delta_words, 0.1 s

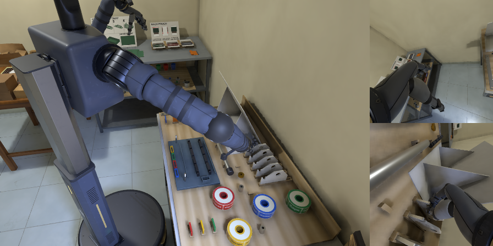R 323 831 835, 64 76 11, -18 1 98, 0, tips 15 38 125, 21 53 126, 5 53 124, -12 52 122, -27 49 109. L -267 409 1356, 0 100 0, -67 0 -75, 96, tips 15 12 123, 21 -106 124, 4 -106 125, -13 -107 122, -28 -104 102. Base. Camera 891, 0 62 79, 100 1 0

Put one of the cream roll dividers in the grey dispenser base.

R left 2 up 13 tipaway 0 open 1t505537481i499479490m500493497r501496498l501498499 L right 0 B500500500
